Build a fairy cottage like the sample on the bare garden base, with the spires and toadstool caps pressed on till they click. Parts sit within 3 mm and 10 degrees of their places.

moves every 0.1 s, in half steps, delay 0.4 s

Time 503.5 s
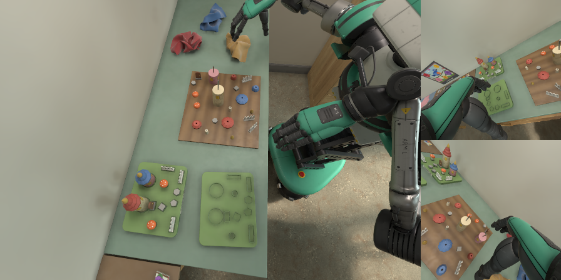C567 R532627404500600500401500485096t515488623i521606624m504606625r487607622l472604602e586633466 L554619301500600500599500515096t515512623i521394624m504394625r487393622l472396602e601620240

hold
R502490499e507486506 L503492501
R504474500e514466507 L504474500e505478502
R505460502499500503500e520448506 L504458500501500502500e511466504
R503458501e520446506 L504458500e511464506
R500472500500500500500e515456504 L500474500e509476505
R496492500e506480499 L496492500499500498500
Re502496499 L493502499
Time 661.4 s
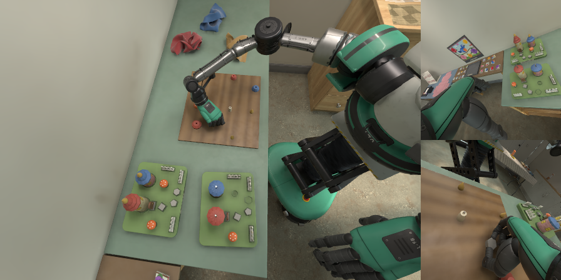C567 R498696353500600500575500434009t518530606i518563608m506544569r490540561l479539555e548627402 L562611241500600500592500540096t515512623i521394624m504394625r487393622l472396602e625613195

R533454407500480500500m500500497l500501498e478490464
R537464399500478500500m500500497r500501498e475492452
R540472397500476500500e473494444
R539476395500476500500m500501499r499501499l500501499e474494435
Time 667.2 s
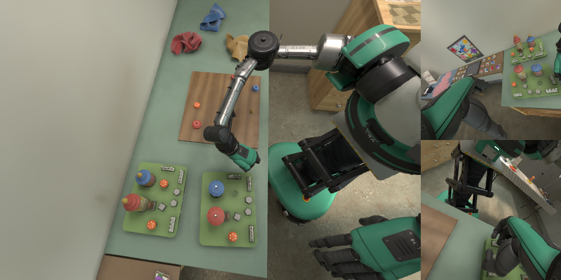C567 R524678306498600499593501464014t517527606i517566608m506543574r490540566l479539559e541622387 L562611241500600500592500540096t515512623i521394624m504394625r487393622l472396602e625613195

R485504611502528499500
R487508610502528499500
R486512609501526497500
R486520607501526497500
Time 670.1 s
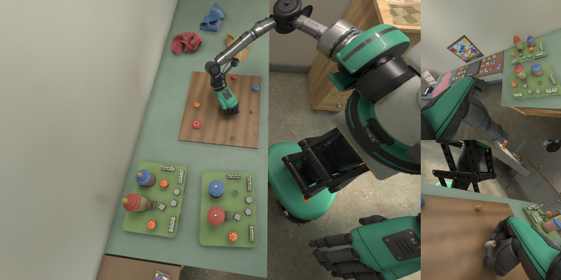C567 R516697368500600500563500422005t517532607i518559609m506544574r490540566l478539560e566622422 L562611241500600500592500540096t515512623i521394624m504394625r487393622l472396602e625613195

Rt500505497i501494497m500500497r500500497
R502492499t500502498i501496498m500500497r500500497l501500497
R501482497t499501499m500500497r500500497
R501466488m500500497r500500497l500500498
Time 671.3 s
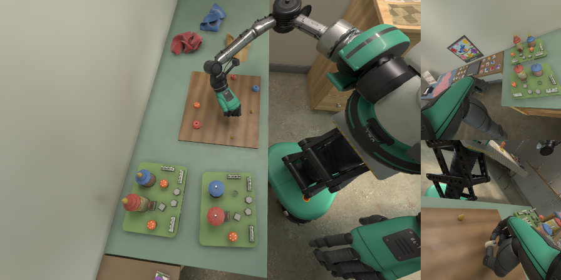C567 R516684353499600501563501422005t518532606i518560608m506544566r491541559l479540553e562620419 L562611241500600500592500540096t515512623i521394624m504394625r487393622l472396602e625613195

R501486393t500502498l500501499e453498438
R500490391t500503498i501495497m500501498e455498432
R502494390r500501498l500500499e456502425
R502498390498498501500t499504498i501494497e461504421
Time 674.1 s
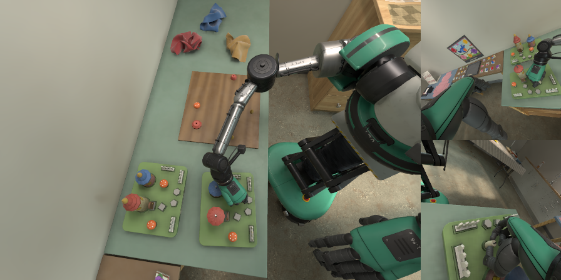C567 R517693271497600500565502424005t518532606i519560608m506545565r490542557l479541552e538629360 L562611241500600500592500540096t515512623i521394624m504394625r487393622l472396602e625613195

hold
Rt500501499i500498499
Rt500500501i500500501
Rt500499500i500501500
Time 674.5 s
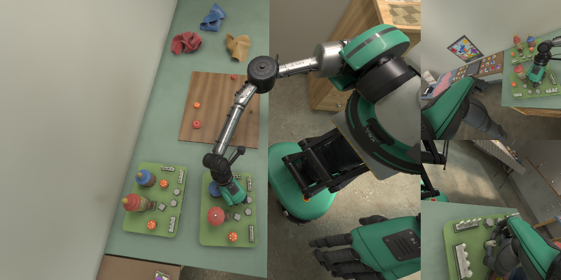C567 R517694271497600500565502424005t518532606i519560608m506545565r490542557l479541552e538630359 L562611241500600500592500540096t515512623i521394624m504394625r487393622l472396602e625613195

Rt500498500i500502500
Rt500497501i500503500
Rt500497500i500503500
Rt500495500i499506499m500499503r500499502l500499502
Rt500497499m500499505r500499504l500499504
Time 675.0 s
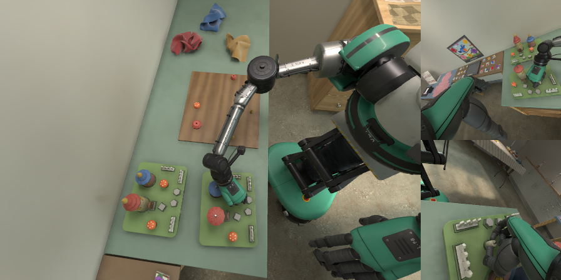C567 R517694271497600500565502424007t518531606i518561608m506545565r490542557l479541552e538630359 L562611241500600500592500540096t515512623i521394624m504394625r487393622l472396602e625613195

Rm500499507l500499503
hold
R502494499m500500504r500500502l500500502
R502482499
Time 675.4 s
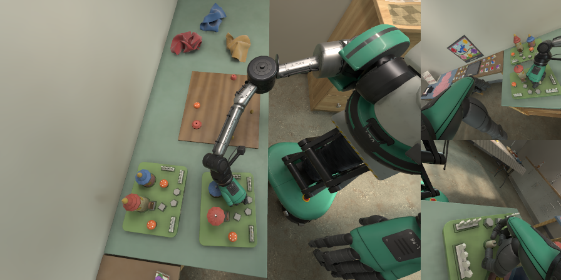C567 R517694271497600500565502424014t518526607i518567608m506544568r490541559l478540554e538630359 L562611241500600500592500540096t515512623i521394624m504394625r487393622l472396602e625613195

R500466504499502503500t499494500i499506500r500500502
R496452511t499493500i499507500r500500502l500500502
R489446529498506505500t499494500r500500502e495468544
R481450556496514511500r500500502e499464577
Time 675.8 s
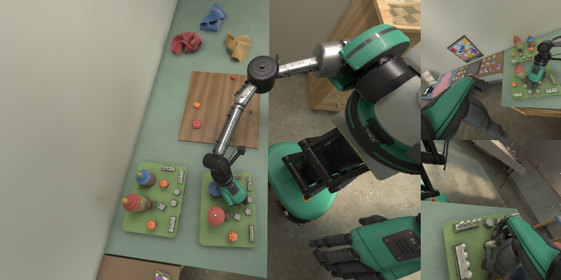C567 R517693271497600500565502424015t518526606i517568607m506544574r490541562l478540557e538629360 L562611241500600500592500540096t515512623i521394624m504394625r487393622l472396602e625613195

R471458583493520514500l501499501e506470604
R464468598491522515500r500499501e519480614
R462478604492524512500e528488610
R461484605493526510500e537492604
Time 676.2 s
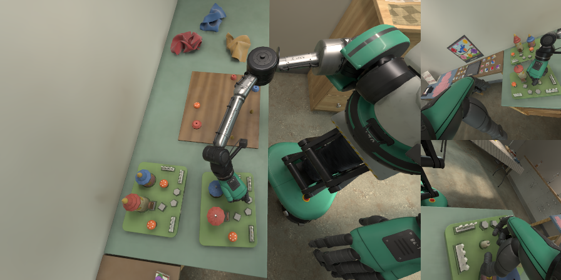C567 R515683277492600499561504421026t517519606i516575607m506544574r490541565l478540559e537623369 L562611241500600500592500540096t515512623i521394624m504394625r487393622l472396602e625613195

R461492606494524507500e538494592
R461494606493524505500
R461496606495524502500
R460498607494524501500
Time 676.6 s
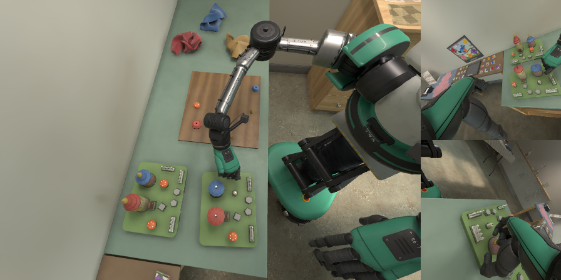C567 R507678298482598495546504411026t517519606i516575607m506544574r490540566l479539559e542620392 L562611241500600500592500540096t515512623i521394624m504394625r487393622l472396602e625613195

R460502607495524498500
R458504608496526495500
R457506606497526493500
R458508604498524490500e524494525
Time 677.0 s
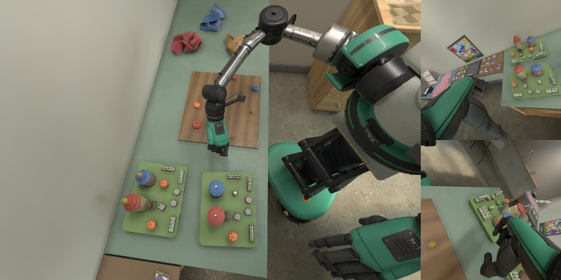C567 R498677320479598493529500404026t517519606i516575607m506544574r490540566l479539559e552620409 L562611241500600500592500540096t515512623i521394624m504394625r487393622l472396602e625613195

R458512604500524489500e519494518
R455514602500526489500e511498510
R457522602503524486500
R457526602504524483500
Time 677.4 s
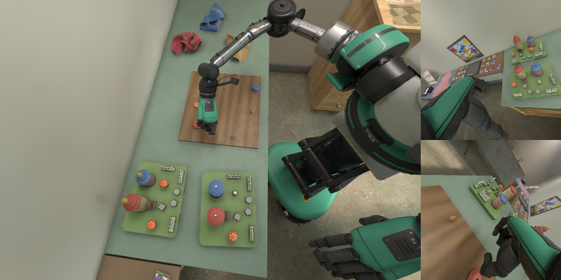C567 R490678343482598494512496401026t517519606i516575607m506544574r490540566l479539559e559620417 L562611241500600500592500540096t515512623i521394624m504394625r487393622l472396602e625613195

R464534588504522483500
R471540569504518485500
R481538546504510489500
R489528525504506494500
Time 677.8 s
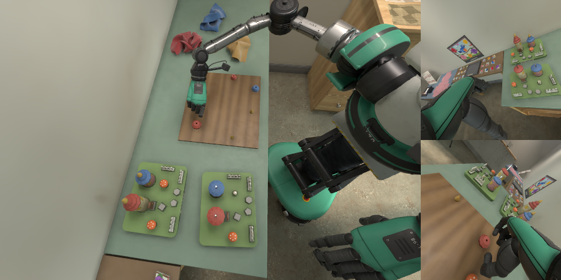C567 R481682364492600497493496400026t517519606i516575607m506544574r490540566l479539559e560620417 L562611241500600500592500540096t515512623i521394624m504394625r487393622l472396602e625613195

R497518508
hold
hold
R500498500
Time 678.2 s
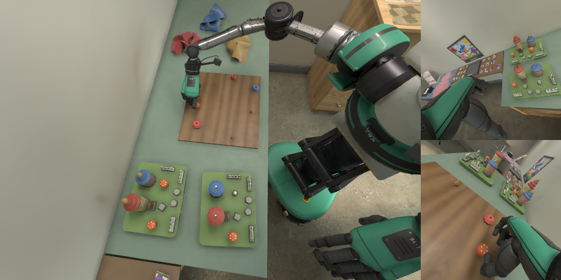C567 R476690375500600499484499401026t517519606i516575607m506544574r490540566l479539559e556623414 L562611241500600500592500540096t515512623i521394624m504394625r487393622l472396602e625613195

hold
R498504501
R498512501
R500522500
R500530500
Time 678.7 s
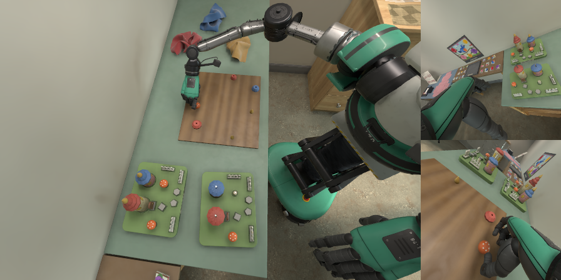C567 R477691375500600500484500401026t517519606i516575607m506544574r490540566l479539559e556623414 L562611241500600500592500540096t515512623i521394624m504394625r487393622l472396602e625613195

R500532500
R502528499
R500520500t500504500i500495500
R500510500
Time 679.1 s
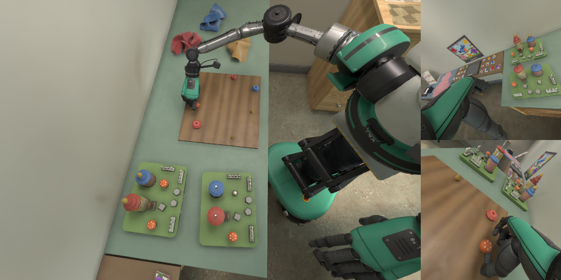C567 R476695376500600500484500401026t517519606i516575607m506544574r490540566l479539559e556625412 L562611241500600500592500540096t515512623i521394624m504394625r487393622l472396602e625613195

R500504500t500504500i500495500
Ri501495500
Ri501495500
Rt501503500i501495500
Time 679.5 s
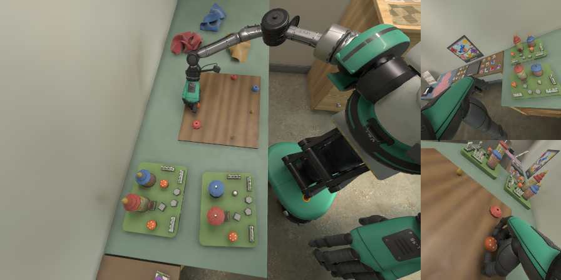C567 R476700375500600500484500401021t516521606i517571607m506544574r490540566l479539559e555627411 L562611241500600500592500540096t515512623i521394624m504394625r487393622l472396602e625613195

Rt500501499i500499499
Rt500505498i500496498m500500498r500500498l500500498
Rt501508497i501493496m500500497r500500497
Ri501492497m500500497r500500497l501500497
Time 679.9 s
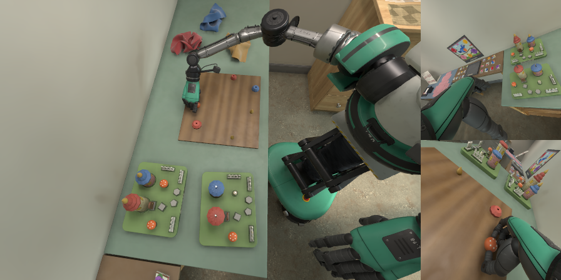C567 R476700375500600500484500401017t517523606i518566608m506544574r490540566l479539559e555627411 L562611241500600500592500540096t515512623i521394624m504394625r487393622l472396602e625613195

Rt501508498i502490497m500500497r500500497
R500494500t500508498m500500497r500500497l501501497
R500486500m500500497r500500497
R502472495i501490496m500500497r500500497l500500498e503482507
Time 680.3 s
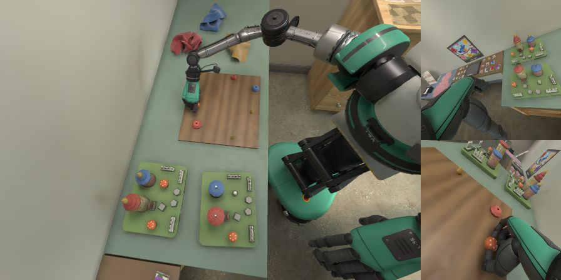C567 R476700376500600500484500401015t517526606i517566607m506544571r490540563l479539557e555627411 L562611241500600500592500540096t515512623i521394624m504394625r487393622l472396602e625613195

R506456484500498500500m500500497r500501497l500500498
R514446463500492500500
R524444439500486500500m500500497l500501498
R531446421500482500500r499501499
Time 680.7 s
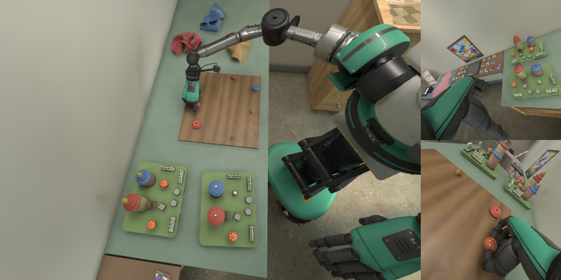C567 R476697375500600500484500401015t517526607i518566608m507544567r491540560l479540554e555625412 L562611241500600500592500540096t515512623i521394624m504394625r487393622l472396602e625613195

R537450410500480500500
R540458402500480500500m500501499r499501499l500501499
R541464399499480498500e484488483
R540468397499478498500e475488474
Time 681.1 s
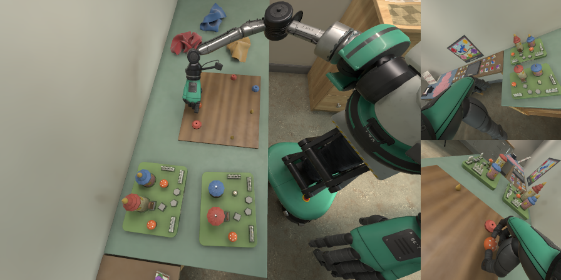C567 R481686364500600500492500400015t517526607i517566608m507544564r490541557l479540552e556621414 L562611241500600500592500540096t515512623i521394624m504394625r487393622l472396602e625613195

R539474395500478500500r500501499
R541482395500478500500
R541482395500478500500
R541486395500478500500
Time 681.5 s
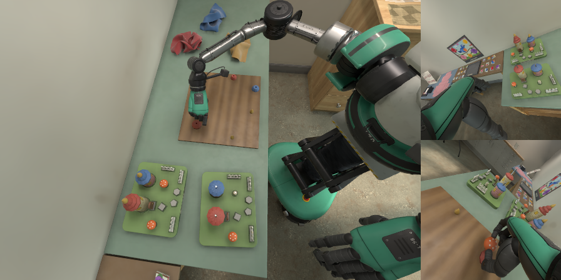C567 R489678343500600500507500400015t517526607i517566608m507545563r490542556l478541551e553619411 L562611241500600500592500540096t515512623i521394624m504394625r487393622l472396602e625613195

R542486392500478500500e466494443
R544492391500476500500e468492437
R544496391500478500500e467496429
R543502394499478498500e472504425
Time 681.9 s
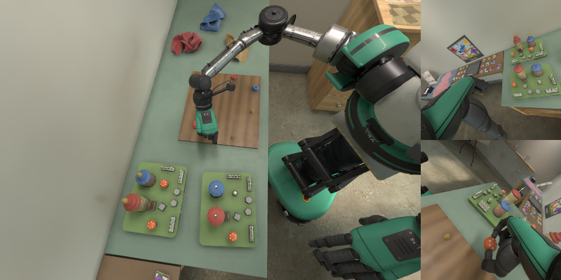C567 R497675321500600501523501403015t517526607i517566608m507545563r490543556l478541551e547619402 L562611241500600500592500540096t515512623i521394624m504394625r487393622l472396602e625613195

R541506395497478499500e474506420
R541510395498478501500
R543524398501478502500
R538532411498482501500
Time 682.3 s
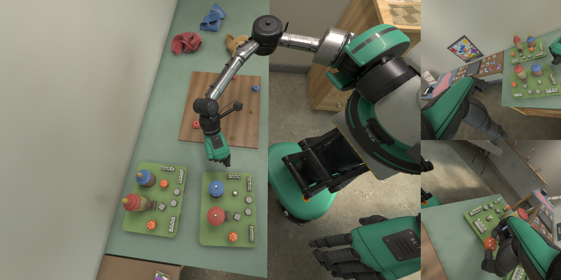C567 R507674298500600502539501408015t517526607i517566608m507545563r490543556l478541551e540619387 L562611241500600500592500540096t515512623i521394624m504394625r487393622l472396602e625613195

R527542432498486501500
R517542458498490501500e500516454
R509534481
R504520494
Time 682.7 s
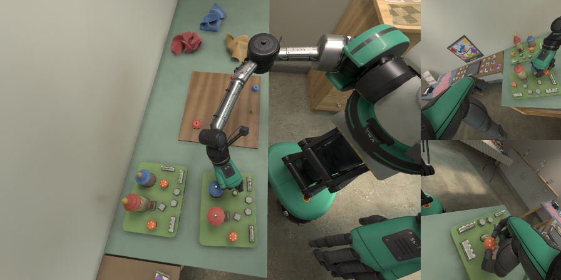C567 R515678277500600501553501415015t517526607i517566608m507545563r490543556l478541551e537622369 L562611241500600500592500540096t515512623i521394624m504394625r487393622l472396602e625613195

hold
R500500500
hold
hold
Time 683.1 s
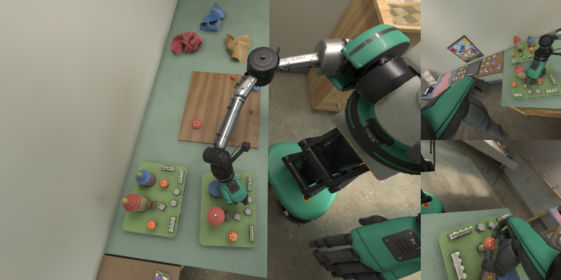C567 R517686271500600501556501417015t517526607i517566608m507545563r490543556l478541551e537625363 L562611241500600500592500540096t515512623i521394624m504394625r487393622l472396602e625613195

R498504501501498502500
R498508501502494504500
R500512500501494502500t499508496
R500512500
R500512500498498501500
R500510500
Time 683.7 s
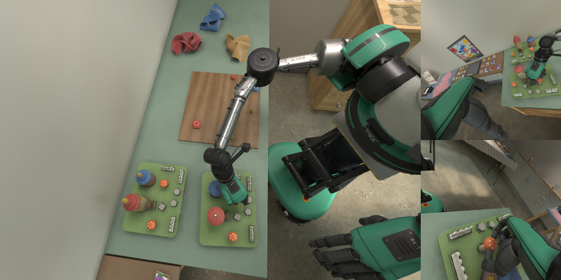C567 R517686271499600501557501418015t517526607i517566608m507545563r490543556l478541551e537625362 L562611241500600500592500540096t515512623i521394624m504394625r487393622l472396602e625613195

R501510502
R500508500
R502506499
hold
